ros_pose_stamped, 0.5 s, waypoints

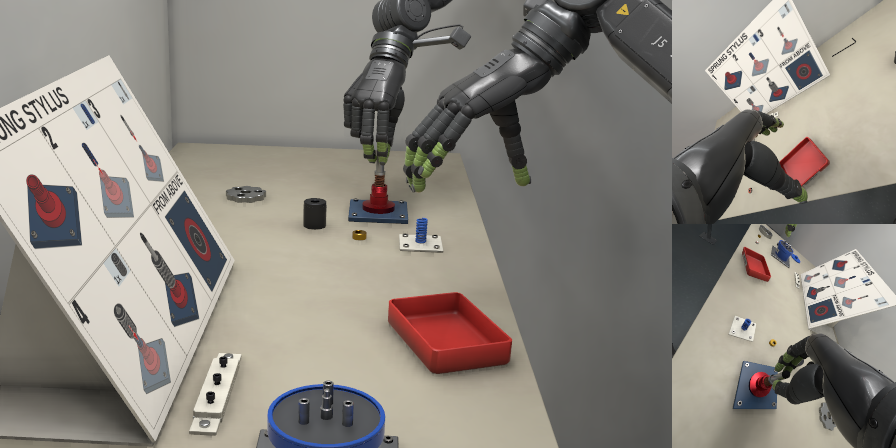R 506 -202 97, 0 0 -100, 50 87 1, 12, tips 15 33 125, 23 60 126, 6 60 125, -10 40 66, -21 39 60. L 480 193 174, 0 0 -100, -100 0 0, 96, tips 15 12 123, 21 -106 124, 4 -106 125, -13 -107 122, -28 -104 102. Base. Camera 730 1066 427, -12 -94 -33, -99 11 3
right_pose: {position: {x: 0.5058, y: -0.2015, z: 0.0970}, orientation: {x: 0.257, y: 0.966, z: 0.002, w: 0.001}}
right_gripper: {position: 0.0118}
right_thumb: {thumb_x: 0.0151, thumb_y: 0.0333, thumb_z: 0.1249}
right_index: {index_x: 0.0234, index_y: 0.0601, index_z: 0.1256}
right_middle: {middle_x: 0.0065, middle_y: 0.0602, middle_z: 0.1253}
right_ring: {ring_x: -0.0096, ring_y: 0.0404, ring_z: 0.0657}
right_little: {little_x: -0.0210, little_y: 0.0389, little_z: 0.0596}
left_pose: {position: {x: 0.4795, y: 0.1929, z: 0.1743}, orientation: {x: 0.707, y: -0.707, z: -0.001, w: 0.001}}
left_gripper: {position: 0.0960}
left_thumb: {thumb_x: 0.0150, thumb_y: 0.0120, thumb_z: 0.1231}
left_index: {index_x: 0.0211, index_y: -0.1056, index_z: 0.1242}
left_middle: {middle_x: 0.0040, middle_y: -0.1062, middle_z: 0.1253}
left_ring: {ring_x: -0.0126, ring_y: -0.1069, ring_z: 0.1215}
left_little: {little_x: -0.0281, little_y: -0.1044, little_z: 0.1022}
base: {forward: 0.0000, left: 0.0000, turn_left: 0.000}

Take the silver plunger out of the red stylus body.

right_pose: {position: {x: 0.5059, y: -0.2014, z: 0.0972}, orientation: {x: 0.257, y: 0.966, z: 0.002, w: 0.001}}
right_gripper: {position: 0.0000}
right_thumb: {thumb_x: 0.0150, thumb_y: 0.0432, thumb_z: 0.1226}
right_index: {index_x: 0.0237, index_y: 0.0545, index_z: 0.1240}
right_middle: {middle_x: 0.0065, middle_y: 0.0550, middle_z: 0.1239}
right_ring: {ring_x: -0.0097, ring_y: 0.0405, ring_z: 0.0657}
right_little: {little_x: -0.0210, little_y: 0.0389, little_z: 0.0586}
left_pose: {position: {x: 0.4790, y: 0.1936, z: 0.1743}, orientation: {x: 0.707, y: -0.707, z: 0.000, w: 0.001}}
base: {forward: 0.0001, left: 0.0009, turn_left: 0.000}
